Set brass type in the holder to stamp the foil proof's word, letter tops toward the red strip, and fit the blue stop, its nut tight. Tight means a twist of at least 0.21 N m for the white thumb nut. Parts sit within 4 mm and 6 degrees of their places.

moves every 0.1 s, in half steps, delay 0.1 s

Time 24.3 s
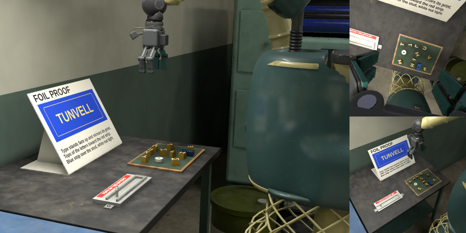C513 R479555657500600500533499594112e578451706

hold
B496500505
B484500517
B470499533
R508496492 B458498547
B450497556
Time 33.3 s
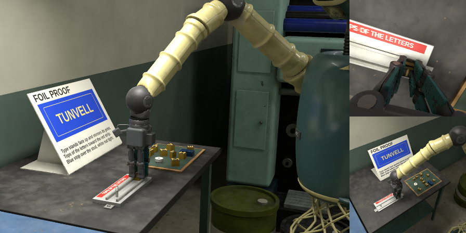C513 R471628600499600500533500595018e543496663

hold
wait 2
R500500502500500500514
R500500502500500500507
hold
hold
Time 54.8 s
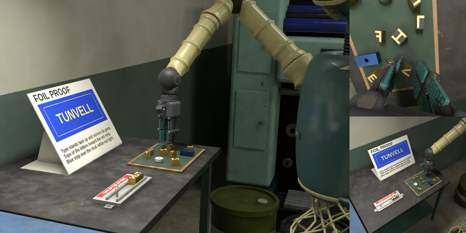C513 R493624687500600500430501571033e559489752

hold
R500500498
hold
R500500498
hold
hold
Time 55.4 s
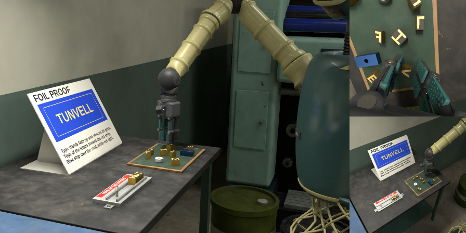C513 R493624687500600500429501571033e559489751

R500508498
R500516498500498502500
R500520498
R500520498
R500516498
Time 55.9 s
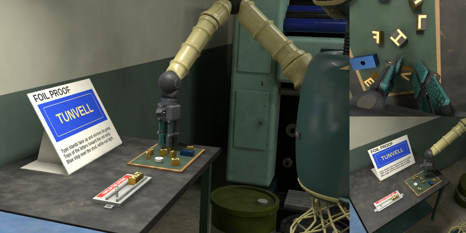C513 R493627687500600500429500570033e557490750

R500510500
R502506500
R502502500500500500482e496506502
R500500500e498504504
Re498502500
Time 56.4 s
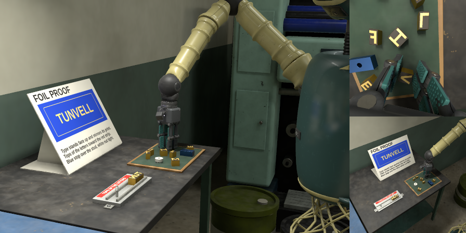C513 R493630687500600500429500570027e556491750

hold
R500496498
R500480498
R500462494
R492454468e507488488
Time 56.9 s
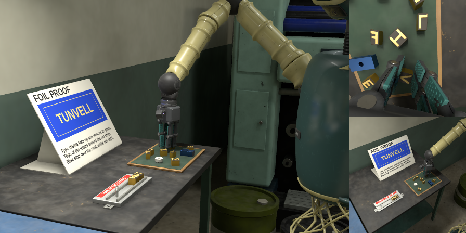C513 R493627686500600500429500570025e556490750

R483460435502498500500e486492463
R473478405502494498500
R470492385500490498500
R468496379498484500500e450514418
R468498379498482502500e450522420
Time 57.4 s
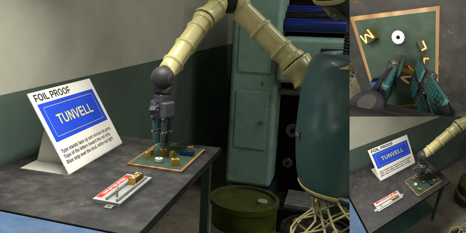C513 R487620663501600501425500566025e551489737

R468500379498482502500e452526418
R466500378500482502500e454528416
R466498376500480500500
R468498377498480500500
R468500379498482502500e464536414
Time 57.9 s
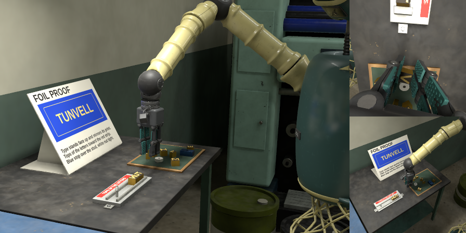C513 R478620630501600501414500551025e538496713

R466500379498482502500e466540414
R466500378498482502500e468544409
R468498379500484502500e474546409
R470500383500486502500
R471504393498490502500
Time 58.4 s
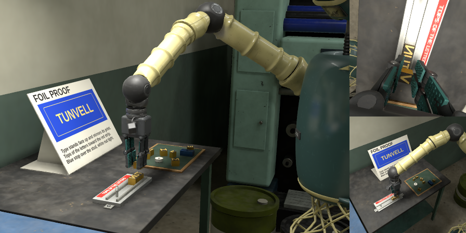C513 R469620596500600501407500536025e529508688

R478508421
R486510453
R491504478
hold
R500500502500500500500
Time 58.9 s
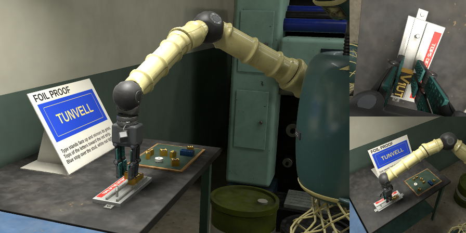C513 R464621580500600500406500533025e526516672

hold
hold
R500506502
R500514502500498500500
R502522502
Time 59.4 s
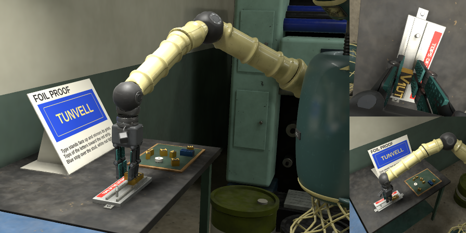C513 R465623580500600500406500533025e526516672

R502522502
R500520502e492514502
R500514502
R502512504
R502506506
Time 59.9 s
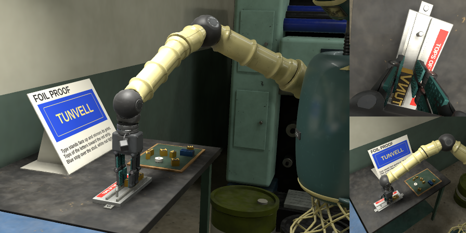C513 R465628581500600500405500533025e525519672

hold
R500502502
hold
hold
R500498500
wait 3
R500500500500500500514
R500500500500500500508
hold
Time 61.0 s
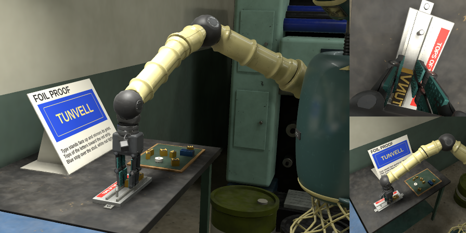C513 R465629581500600500406500533026e525519672

hold
R502492502
R504476506
R511464519500504500500
R524466551500510500500
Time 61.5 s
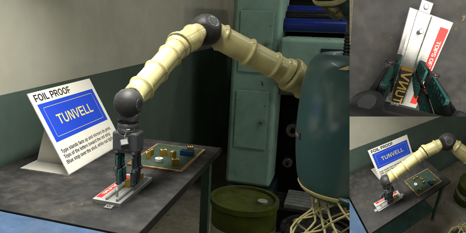C513 R465626582500600500406500533033e525518673

R536476580500524500500e523440565
R547486600500548498500e533432568
R551492608500570498500e545424560
R551494608502586498500e554420545
R549496606502594498500e560422531
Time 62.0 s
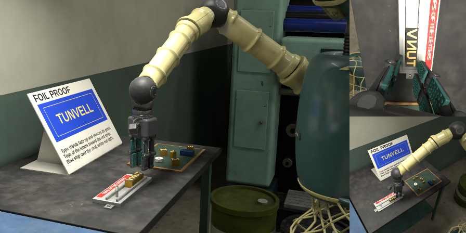C513 R477621607499600499428500570033e537496691

R549498604500598498500e563426519
R549498602500598498500e567430513
R549496604502596498500
R549496604502596498500
R547496604502596498500
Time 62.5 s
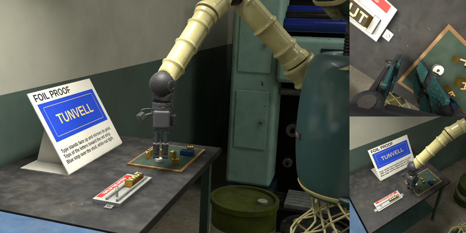C513 R489620633499600500504500600033e552480694

R547498602500594498500e560452495
R547498602500596498500e558458495
R547496604502594498500e556462489
R549496606502592498500e555466487
R549498604502582500500e548472496
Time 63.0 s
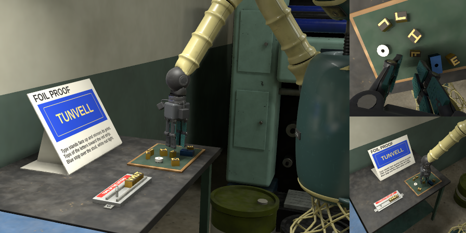C513 R502619662500600499582501557033e569466693

R549504604502562500500e535480510
R542512590502540498500
R527522559502520498500
R514526531
R505516512
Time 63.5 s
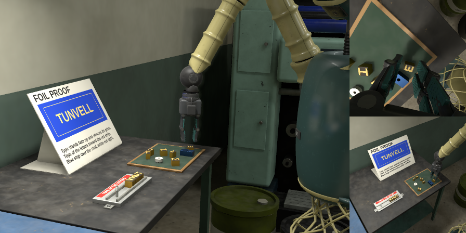C513 R514622687500600499600500508033e577462697

R502504502
hold
hold
R500508500
R502518500
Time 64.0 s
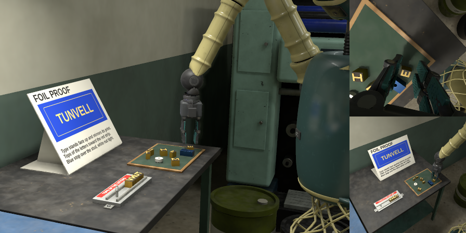C513 R514623688500600500600500508033e575462697

R502520500
R500518500
R500516500
R500512500
R500506498
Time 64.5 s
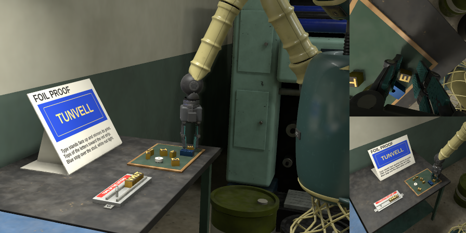C513 R515628688500600500600500508033e571465696

R500502498500500502482
hold
R500500500
hold
R500498500
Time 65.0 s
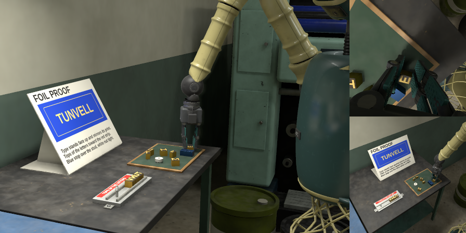C513 R515629688500600500600500508025e570465695

R500482500
R498464496
R489456473500496500500
R477462445500490498500
R464476420500476498500e495504480
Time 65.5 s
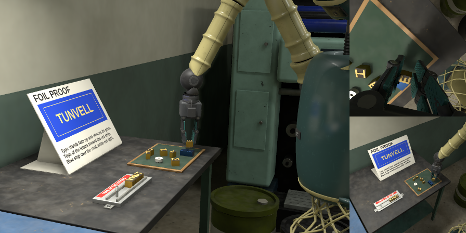C513 R513622684499600500599500510025e575462695

R453490402500458500500e475516483
R451496396498436500500
R453498394498420500500
R453500396498414500500
R453500398498412500500
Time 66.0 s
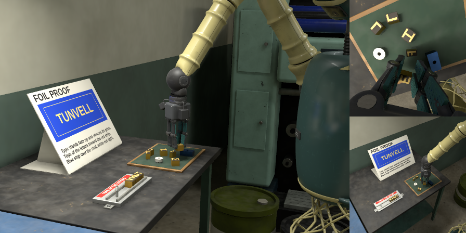C513 R500620657501600501579499562025e569467690

R453498398498410502500e441544515
R453498396498408502500
R453500398498410500500
R453500398498410500500
R453500398498410500500e434566497
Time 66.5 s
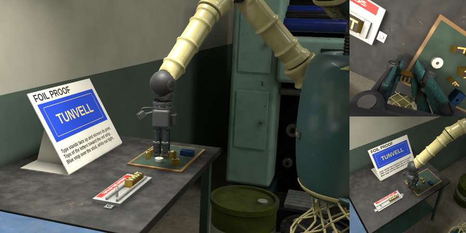C513 R487620628501600501503499600025e552479691

R453500398498412502500e435570491
R453500396498410502500e437574483
R453500398498412502500e443576473
R453500396498416502500e448578460
R453500398500424502500e455576448
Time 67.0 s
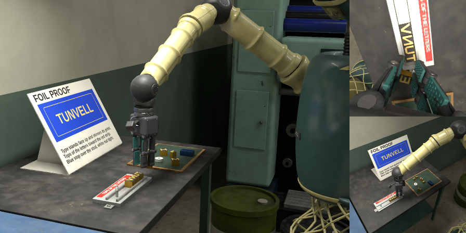C513 R473620597500600500421500562025e532504684

R455502400500442502500
R459506408498462500500
R471508431498480502500
R482510457
R491506480
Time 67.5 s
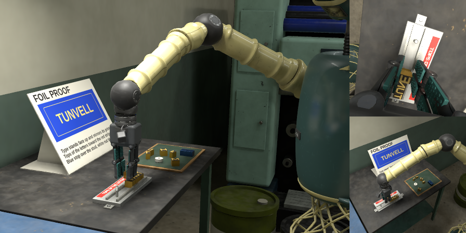C513 R463621576500600500406500533025e526519668

R498502494500500500500
hold
hold
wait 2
R502508500
R502516500
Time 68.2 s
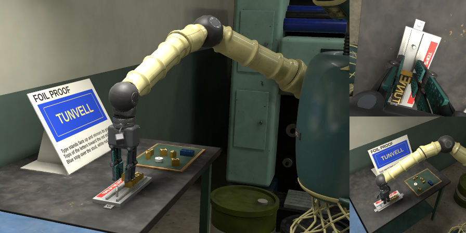C513 R463622575500600500406500533025e526520667

R500520500
R500520502
R502520504e492512506
R502516504
R500512504
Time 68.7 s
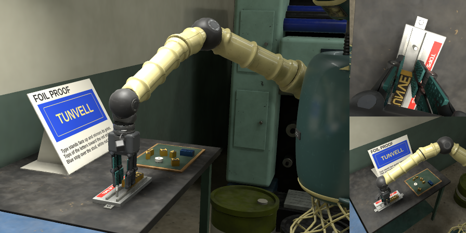C513 R463627575500600500406500533025e524522667

R502508504
hold
hold
hold
R500500500
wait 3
R500500500500500500514
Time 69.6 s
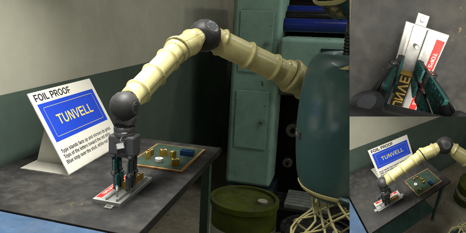C513 R463629576500600500406500533025e524523668

R500500500500500500508
hold
hold
R502492502
R502476504
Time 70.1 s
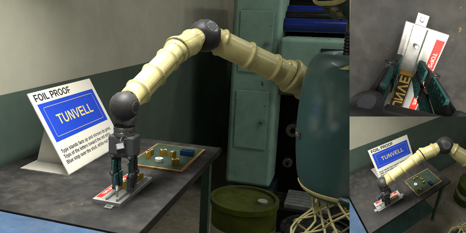C513 R463629576500600500406500533033e524523668

R503464520498500502500
R509464554498498502500
R514472587494492500489e507456594
R517480611490488502500e504460628
R518488621488484503500
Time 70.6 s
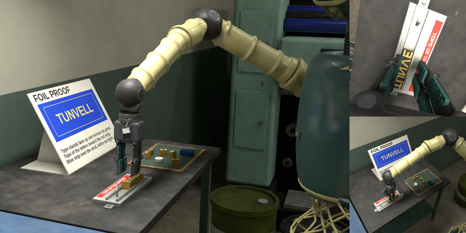C513 R465621590499600497404500529027e526514680

R518490623486480503500
R520494621484480503500e517494653
R520494625484480501500e522506659
R518492625484480501500e528516655
R518492623484480501500e534524655
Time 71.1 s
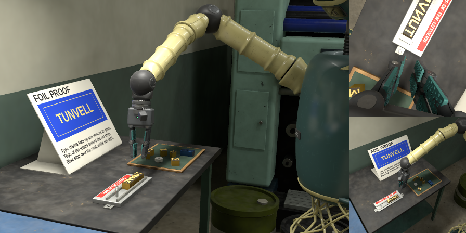C513 R470619625497598482401499511022e530509721

R520496621486480499500e539534646
R518502615490484498500e540536626
R515512599494490498500e537534600
R509520564496494500500
R506522534
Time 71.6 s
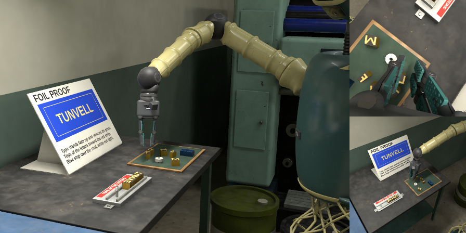C513 R475619655500596471400499497022e541517759

R501514512
hold
hold
R500508498
R500518498502500498500
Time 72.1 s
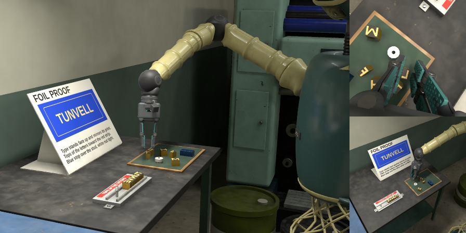C513 R475622658501596470400499496022e542519762

R500522498
R500520498
R500516500
R500512500
hold
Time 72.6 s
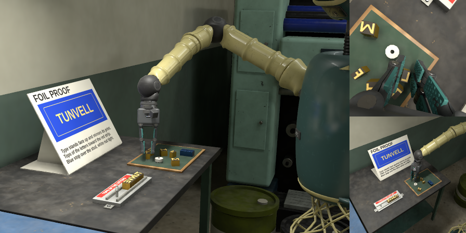C513 R475627658501596471400500496022e540521761

R502502500
R502500500500500500486
hold
hold
hold
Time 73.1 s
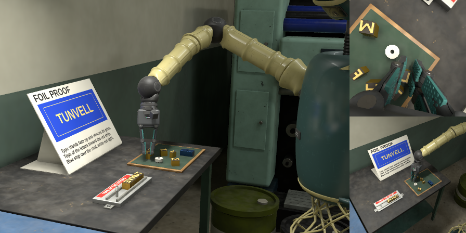C513 R475628657502596471400501496015e540521761

hold
R498494494
R496488490
R497496488
R497506488
R498508494
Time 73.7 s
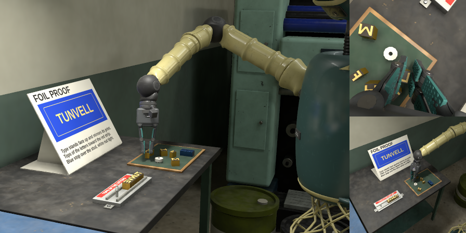C513 R475627656502596471400501496015e539520760

hold
R502500500
hold
hold
R500500500500500500514
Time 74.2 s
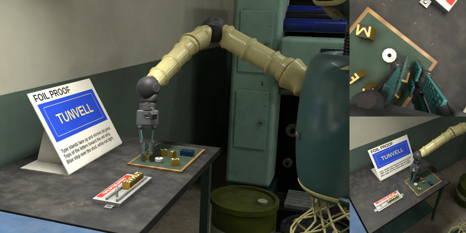C513 R475628655502596471400500496015e539521759

R500500500500500500507
hold
R500500498
R500498498
R500480500e506496508
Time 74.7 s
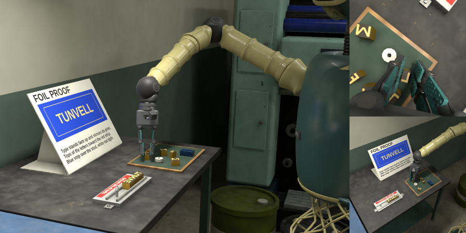C513 R475628655502596471400501496022e538521759

R500464504500504500512e512486509
R499464512504528500500e522460499
R497476518508554500500e527436479
R497484520510572498500e528418457
R497488522512584495500e527408435
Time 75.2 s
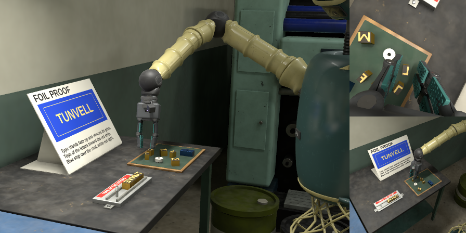C513 R474621658496596474402500518034e543513758

R499494522512588491500e522412419
R497496524512592491500e520420411
R497496524510592490500
R499498524507590488500
R499500524505590486500
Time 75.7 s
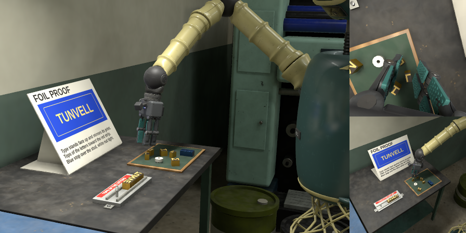C513 R473620665488599492449501586034e549491737

R499502522503588486500e503476436
R499506520501584488500e498486450
R499512520499578488500e494494460
R499516514500558492500e493500470
R498520508500536494500e491506480
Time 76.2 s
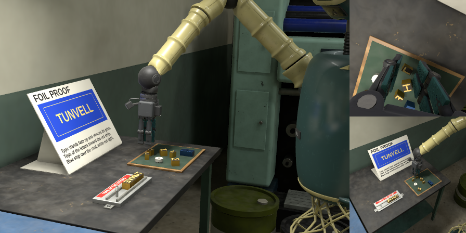C513 R473621671498600500529500596034e550484721

R500512504500518498500e494504490
R500504500e498500498
hold
hold
R500510502
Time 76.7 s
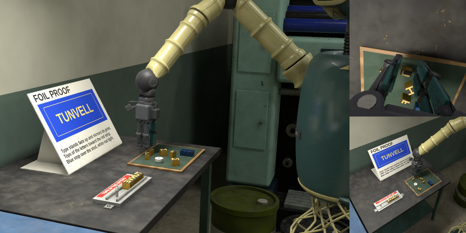C513 R473623672500600501545500589034e548485718

R500518504498500500500
R500522502
R500520500
R500516500
R500510500
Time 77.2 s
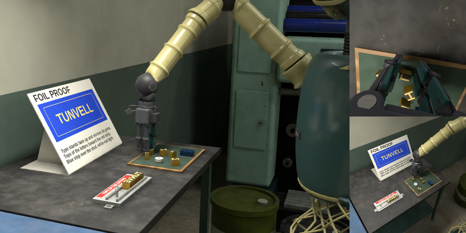C513 R473628672500600500545500589034e546487718

R500506500
R500504500500500500481
hold
hold
hold
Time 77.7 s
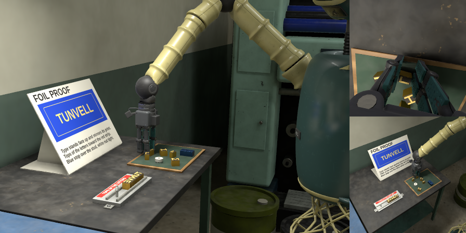C513 R473630673500600500545500589025e545488718

R502496498
R502480498
R500464494
R497456470500496500500
R493458442500490500500
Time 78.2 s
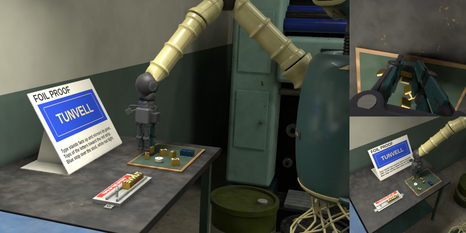C513 R473626672500600500545500589025e547486718

R490474410502476498500e486506463
R489490392502462498500e472522459
R486498385500446500500e466532460
R486498385498434502500e462538466
R488498382498430502500e460542464
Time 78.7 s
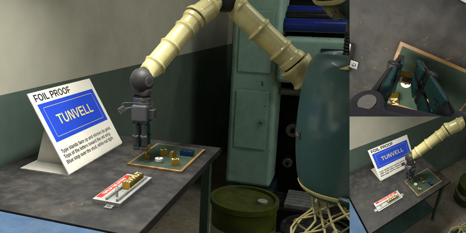C513 R470620647501600501516499599025e543489708

R488498382498430500500
R486500383498428500500
R486500385498428500500
R488500382498428500500e463556448
R486498385498430502500e465558444
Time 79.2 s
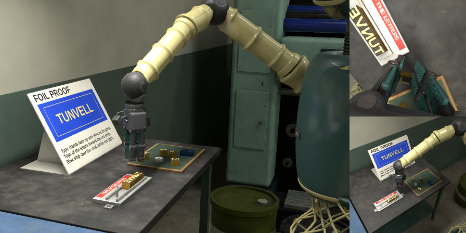C513 R466620615501600500449500586025e532502695

R486500383498430502500e469558435
R488500384498434502500e474558427
R489502388500450502500e482556423
R489504398500466502500
R490508424498482502500
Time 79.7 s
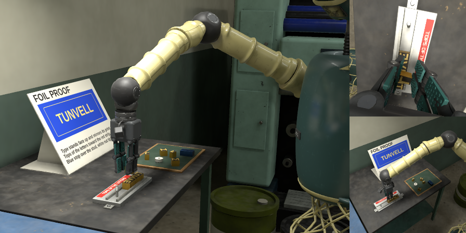C513 R463620583501600501409501541025e525518676

R496510452498494502500
R499506480
R498502496500500500500
hold
hold
